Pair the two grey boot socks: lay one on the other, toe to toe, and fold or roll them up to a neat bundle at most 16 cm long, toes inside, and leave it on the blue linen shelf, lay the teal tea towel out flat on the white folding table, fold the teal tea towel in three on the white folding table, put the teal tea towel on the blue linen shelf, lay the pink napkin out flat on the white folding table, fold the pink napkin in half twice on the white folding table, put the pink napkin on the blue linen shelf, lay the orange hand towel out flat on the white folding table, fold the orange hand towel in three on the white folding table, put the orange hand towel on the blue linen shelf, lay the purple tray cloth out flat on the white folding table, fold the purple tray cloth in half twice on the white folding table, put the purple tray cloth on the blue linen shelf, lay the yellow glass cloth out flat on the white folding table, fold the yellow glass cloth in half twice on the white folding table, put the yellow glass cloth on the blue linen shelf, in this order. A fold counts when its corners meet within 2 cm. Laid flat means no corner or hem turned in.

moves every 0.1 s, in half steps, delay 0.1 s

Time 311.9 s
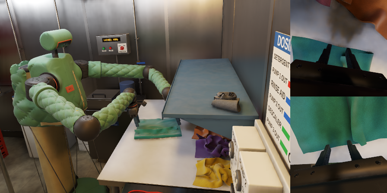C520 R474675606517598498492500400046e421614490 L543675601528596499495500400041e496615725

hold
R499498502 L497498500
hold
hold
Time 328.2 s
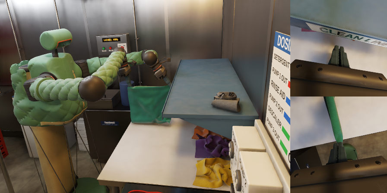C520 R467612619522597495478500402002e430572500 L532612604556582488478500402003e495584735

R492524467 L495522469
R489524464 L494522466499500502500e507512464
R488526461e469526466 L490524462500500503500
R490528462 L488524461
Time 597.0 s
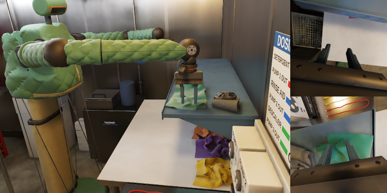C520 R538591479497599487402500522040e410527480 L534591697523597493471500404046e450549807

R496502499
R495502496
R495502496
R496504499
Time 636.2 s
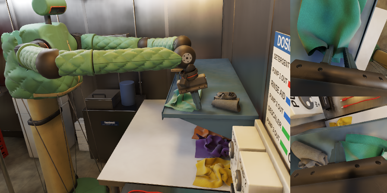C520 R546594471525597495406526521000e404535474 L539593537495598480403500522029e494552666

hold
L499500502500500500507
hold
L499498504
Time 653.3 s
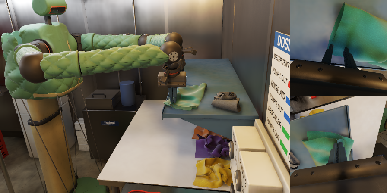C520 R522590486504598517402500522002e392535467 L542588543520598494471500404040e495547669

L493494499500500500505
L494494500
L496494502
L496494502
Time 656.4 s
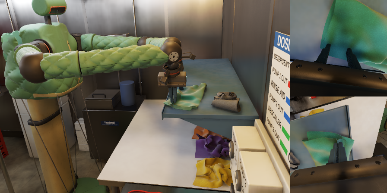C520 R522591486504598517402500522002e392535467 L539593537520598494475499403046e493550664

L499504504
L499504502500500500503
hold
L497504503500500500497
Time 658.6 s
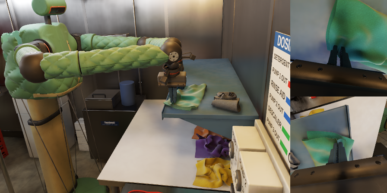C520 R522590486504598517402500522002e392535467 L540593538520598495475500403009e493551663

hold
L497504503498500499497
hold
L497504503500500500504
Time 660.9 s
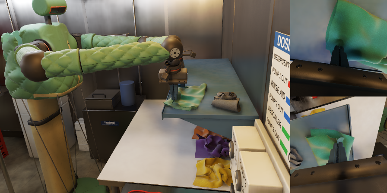C520 R524586486504598517402500522002e393534468 L541589537521598494474500403002e493549664

R511464499 L509460502500500494500
R515466497498500499500 L512460502497500495500
R520464496498500496500 L516460500498500493500
R521460497497500495500 L517460499498500493500e491478471
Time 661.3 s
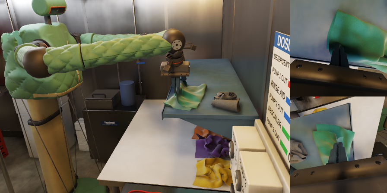C520 R526579486504598517402500522002e396531470 L543581537525596493474500403002e493545663

R523460498498500493500 L515458497497498492500
R522462495498502493500 L517456501498498490500
R522462495498502493500 L520460501498500490500
R524460497497502492500 L520462498497500492500
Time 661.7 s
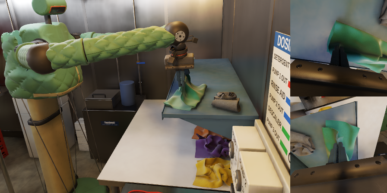C520 R532572484508598516403505522002e398528472 L547573536531595492475500403002e493539663

R524464500497502492500 L520464498498498493500
R524468500498500493500 L520464498499498492500
R527468496499500492500 L520466498498498490500
R528468495498502490500 L521470500497500492500
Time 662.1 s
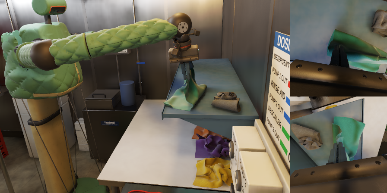C520 R537564483514598514403510523002e402525474 L552565535537593491476500403002e492535661

R531468495497502492500 L525468498497500492500
R531468495497502492500 L527466496498498490500
R532470493498502490500 L526468494498498490500e481484455
R533470492498502490500 L525468495498500490500
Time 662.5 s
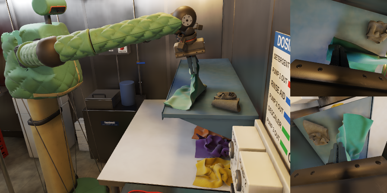C520 R544559481519597513404516524002e406523477 L558559534543590490477500403002e491531659

R528476495497502492500e551496538 L520472498498500493500
R524478497498502493500 L517474499497500495500
R516484500500500494500 L511482499498500496500
R509490502498500496500 L509486502
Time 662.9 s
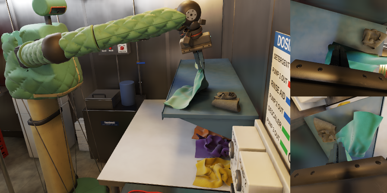C520 R551554478525596512406522525002e410521481 L563554532547587488477499403002e490527657

R503494500
hold
hold
hold
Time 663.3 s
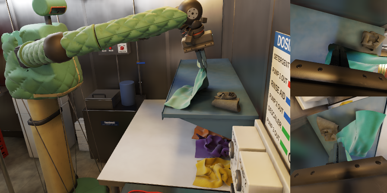C520 R553553478527596511406523525002e411521481 L565553532548587488477500403002e490527656

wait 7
R500496503500500497500 L499496504500500497500
R505498504 L500496506
R509502505500502494500 L505498507500500497500
R513504506497502492500 L508502506498498496500
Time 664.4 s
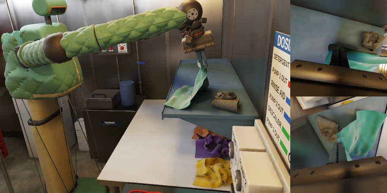C520 R554553478528595511406524525002e411521481 L565553532549586488477500403002e490527656

R517506504496502489500 L508504506498498496500
R521506503498502487500 L508502506498500493500
R521506503498502487500 L511502509498500493500
R520504504496504489500 L511502509500500494500
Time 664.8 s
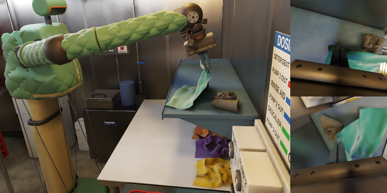C520 R558556478534593509408531526002e411523481 L567554533552584488478500402002e490528657

R520502504498504490500 L509502508500500494500
R517502504498502490500 L506502508500500494500
R513502503 L505500507
R507500504498502496500 L502498504500500497500
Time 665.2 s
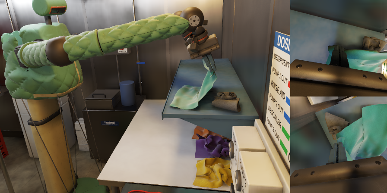C520 R563557478541591507411538527002e412525482 L570555533556582487478500402002e491529659

L499496504
R497496503500500497500 L498496506
hold
hold
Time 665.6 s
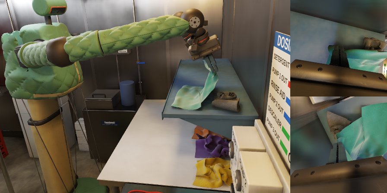C520 R564558478543590507412540527002e412525482 L570556534557581487478500402002e491529659

hold
hold
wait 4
R493496502499500502500 L495498503500500503500
R487498502500500506500 L493502502500500506500
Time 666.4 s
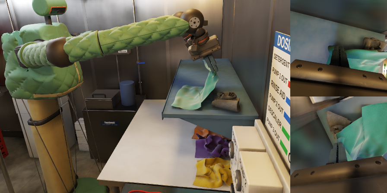C520 R564558478543590507412540527002e412525482 L570556534557581487478500402002e491529659

R477502502501498511500 L489506501501500508500
R469506502501498514500 L484512500504502511500
R463508503503498515500 L480516499504502514500
R461510503503496518500 L479518497503502515500
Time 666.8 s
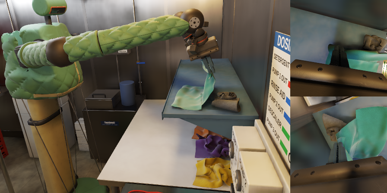C520 R560560478537593508409533526002e412525481 L569558533552585488477500403002e490530657

R461510506504496520500 L477518499504502517500
R462510510504496520500 L479518500504500517500e479510445
R464512509504498520500 L480514502504500514500
R464512509503498518500 L479512503502502513500
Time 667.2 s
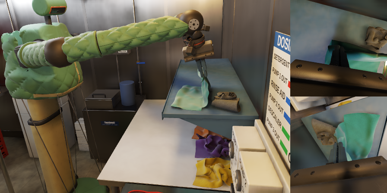C520 R552563479524596512405520525002e411525481 L565563532541591490477500403002e489532653

R464514506503498518500 L474514506502502513500
R464510506503498518500 L471510507504502514500
R464512509506498518500 L469510508504502514500
R464514509506498518500 L465514510504500514500
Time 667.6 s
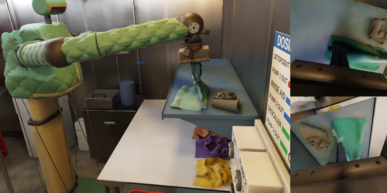C520 R545566479510598515403507524002e411525480 L560566532532594492475500403002e489534652

R465516507503498518500 L465516510502500513500
R465516510503498518500 L467516508502500513500
R467516511504498517500 L468516510504500514500
R468516510504498517500 L468518510504502514500
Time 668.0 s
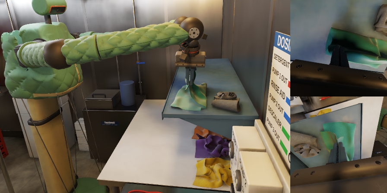C520 R537571480497598518403493522002e410527480 L553570533523597494475500403002e489537653

R468518510504498517500 L470520511504502514500
R468518512504498517500e536520526 L471524512504500514500e488516468
R471518512504498517500 L472524511504500514500
R472520511504498517500 L472524511504500514500
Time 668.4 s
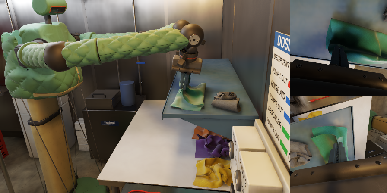C520 R531575482485597521404481521002e410529479 L547575535513599497475500403002e490540653

R472524511504498520500 L471526509503500515500
R472524511504498520500 L474528509504500517500
R474526512506498518500 L477530509504500517500
R478528510505498515500 L479528509502500513500
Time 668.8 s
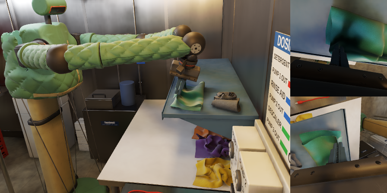C520 R526581483472593524407468518002e412532480 L542582536501600500475500403002e489545653

R489528507502498507500 L490528505
R500522503497500497500 L503524503500500497500
R503518500497502492500 L507516501498500493500
R504514498497502492500 L507510501498500493500
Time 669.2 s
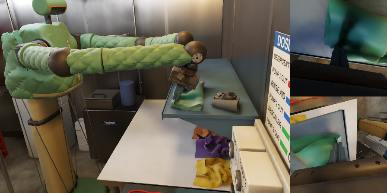C520 R524587484467591525409462517002e412535481 L540588536497600501475500403002e489549652

hold
R500498503500500497500 L500500503
hold
hold
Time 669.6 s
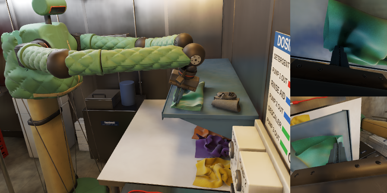C520 R524590483471593524408466518002e411536480 L542590536500600500475500403002e489550653

hold
hold
hold
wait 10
L496492502498500496500
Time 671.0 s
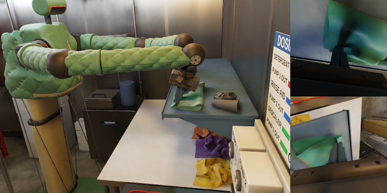C520 R525590483471593525408467518002e411536480 L542590536500600500475500403002e489550653

L496486502498500493500
L495480503498500490500
L495478503496500486500e496488489
L495476503496500483500
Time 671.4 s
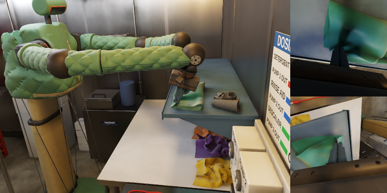C520 R525590483471593524408467518002e411536480 L541588536506600499475500403002e490549654

L495476503495500485500
L496482502496500489500
L497486500498500493500
hold
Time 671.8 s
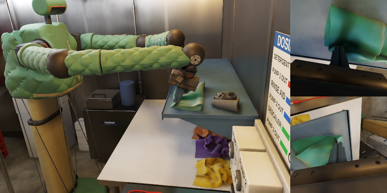C520 R524590483471593524408467518002e411536480 L541584536516599496475500403002e492546659

L497496503
L499496504498500499500
R498496506
hold
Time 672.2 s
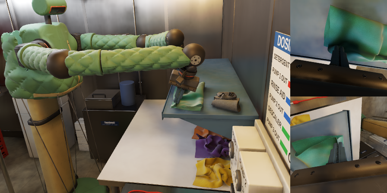C520 R525590483471593524408467518002e411536480 L541584535517598495475500403002e492546659

hold
hold
hold
hold
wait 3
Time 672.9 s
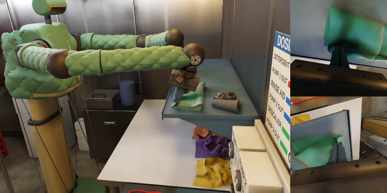C520 R525590483471593524408467518002e411536480 L541584535517598495475500403002e492546659

hold
R497496503500500500515
R497496503500500500506
R497496503500500500503
hold
R497496503500500500509
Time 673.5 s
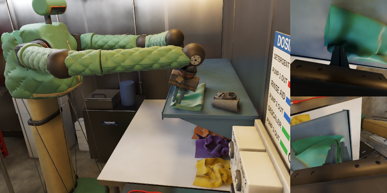C520 R525590483471593525408467518007e411536480 L541584535517598495475500403002e492546659

hold
R499494504500500500505
R500492503
R500490503499500502503
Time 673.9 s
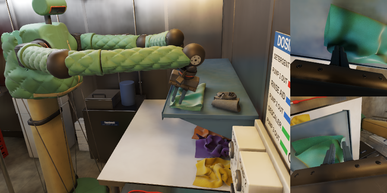C520 R525590483471593525408466518021e411536480 L541584535517598495475500403002e492546659

R500490503
R500490503
R500486500500500497500
R501482498
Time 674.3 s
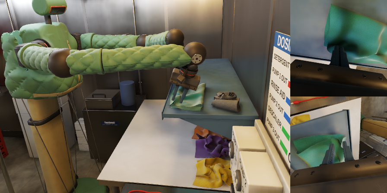C520 R525588483470592524408466518024e412535481 L541584535517598495475500403002e492546659

R501476496498500496500
R504472495498502493505
R506468492497502492500
R508470491497502492500
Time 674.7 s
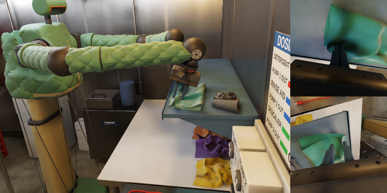C520 R526584482474594524407469519024e412534480 L541584535517598495475500403002e492546659

R506472490498502490497
R505474488498502490500
R503476487498502490500
R506476484499502489500
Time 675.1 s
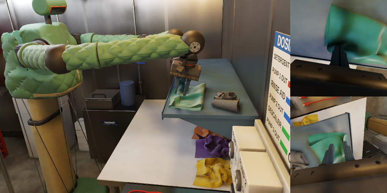C520 R528579478481596522405476521026e410531479 L541584535517598495475500403002e492546659

R505478478499502486500
R505476475499502483503
R504476474500502482500e509498508
R504476474501504483504
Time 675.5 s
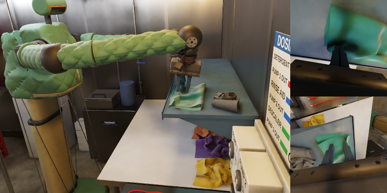C520 R530575473491597522404486522026e407530477 L541584535517598495475500403002e492546659

R504476477502504486500
R504480480502502486500
R503486487501502490500
R501490493501502493500
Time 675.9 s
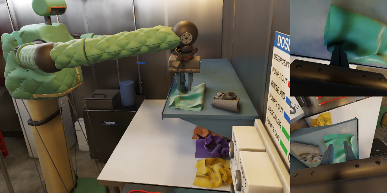C520 R531571467503597523403497524030e403528474 L541583535517598495475500403002e492546659

R500494500
hold
R497496503
hold
hold
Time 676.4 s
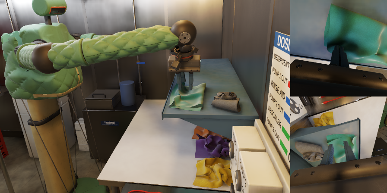C520 R532570466506597524403500525030e402529474 L541584535517598495475500403002e492547659

hold
L496496505503500500500
L498496506507500498500
L499498504511498499500
L499498504515498497500
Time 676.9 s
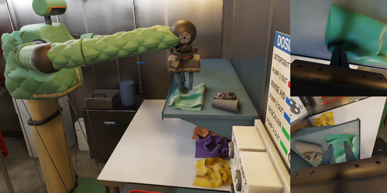C520 R532570466506597524403500525030e401529474 L541584536518598499475503403002e491546658

L499496504520498496500
L499496504521496497500e470480430
L499498507522496495500
L498498509522498495500
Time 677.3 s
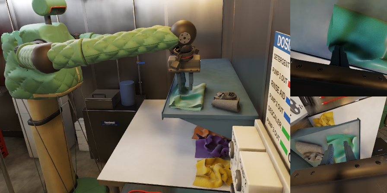C520 R532570466506597524403500525030e401528474 L541584536519597514478518404002e489542651

L496500507524496497500
L497500503524496497500
L499504502524498497500
L499508502527498496500
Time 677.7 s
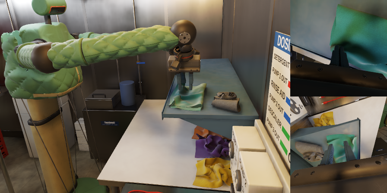C520 R532570466506597524403500525030e401528474 L542585536521593531480535408002e484539641

L499508502524496497500
L497506503518498497500
L495506503511500499500
L493508502
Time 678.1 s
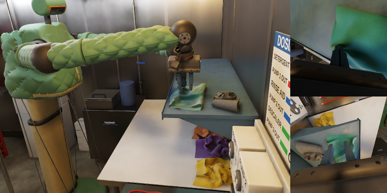C520 R532570466506597524403500525030e402528474 L542587535522586545483549415002e478539630

L493510499
L496510499
L494504500
hold
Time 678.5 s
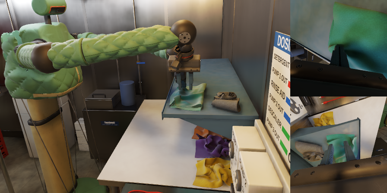C520 R532570466506597524403500525030e402528474 L542589534522586546482550415002e476540627

hold
hold
hold
hold
R498494506
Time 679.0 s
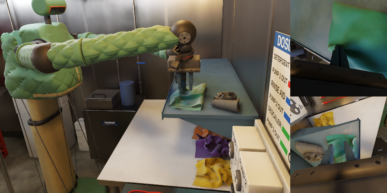C520 R532570466506597524403500525030e401528474 L541589534522586546482550415002e476540627

R498494509 L496498505500500500514
R498494509497500500500 L496498505500500500506
R498496509
R498496509497500500500 L496498505500500500493
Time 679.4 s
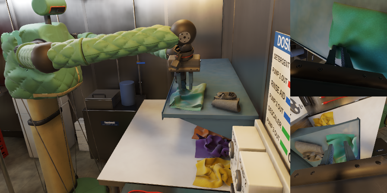C520 R532570467506597523403500525030e401528474 L541589534522586546482550415007e476540627

R498496509 L496498505500500500509
hold
R498494506497502500500 L493496505500500500504
R499496507 L493494505
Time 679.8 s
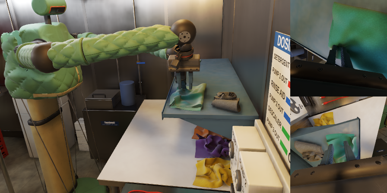C520 R532570467505597522403500525030e401528474 L541589534522586546482550415019e476540627

R499496507 L496492505500500500503
R499498507 L496492505
R499498507497500500500 L493490502
R498498509 L493488502497500500500
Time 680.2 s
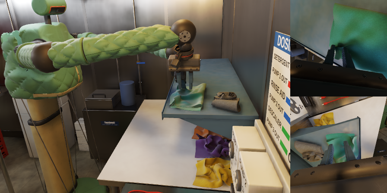C520 R532570468505598521403500526030e402528474 L541588534522586546482550415022e475539626

R498496509 L494486500
R498496509497500500500 L496484502497500500500
R499498510 L494482500496500502503
R499498510497500500500 L494480500493500502500
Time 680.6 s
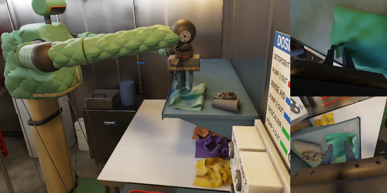C520 R533571469505598519403500526030e402527474 L541585533522587545482549414022e475538626

R499498510 L494480500493500502504
R499496510499500502500 L496480502492500503500
R499498510496500502500 L496482502490500502500
R501498511 L499482504489502504500
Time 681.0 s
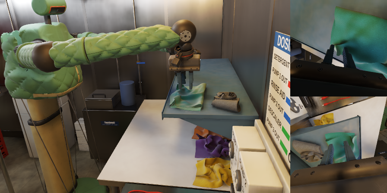C520 R533571470504598517403500526030e402527474 L541581532520589540481543412026e476536628

R501500514497500500500 L500482506486502504505e487496484
R501500514497500500500 L507482511483502504500
R501500514496500502500 L510480516479504506503
R503500515496500502500 L510480519475504508500
